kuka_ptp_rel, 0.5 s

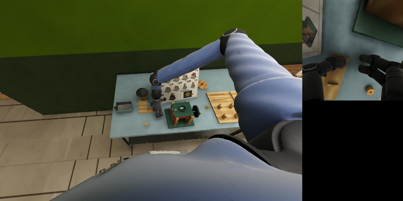R joints 80 32 -122 108 -60 -12 -24, 553 -156 1, -14 -2 -99, -98 -14 14, 30, tips 0 -27 158, 15 26 160, -15 26 160. Torso joints 921. Base. Camera 126 -20 889, 53 -11 -84, -20 -98 0

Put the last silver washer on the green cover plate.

PTP_REL {A1 0.46, A2 0.95, A3 -0.40, A4 1.70, A5 1.69, A6 -5.82, A7 -1.43}
GRIP(25.0)
SET_thumb({thumb_x 0.0, thumb_y 3.4, thumb_z 0.6})
SET_index({index_x 0.0, index_y -4.4, index_z 0.6})
SET_middle({middle_x 0.0, middle_y -3.4, middle_z 0.6})
